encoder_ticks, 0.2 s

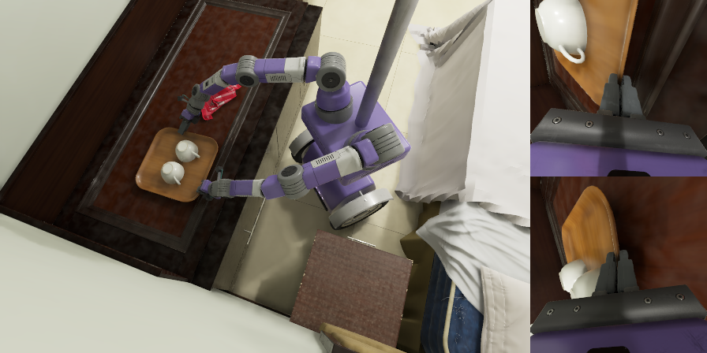R joints 31 78 -18 43 76 37 142, 669 -442 163, 73 21 -65, -49 -49 -72, 7. L joints 1 94 29 44 134 -14 -109, 693 -107 165, 52 -50 -69, -50 48 -72, 7. Torso joints 6. Camera 525 489 1478, -9 -37 -93, -90 42 -8
2403,2931,1848,2539,2910,2469,3661,7,2061,3122,2383,2551,3567,1889,811,7,6

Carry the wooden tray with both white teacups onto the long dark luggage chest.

2424,2977,1842,2464,2900,2485,3675,0,2056,3178,2434,2478,3561,1871,764,0,6
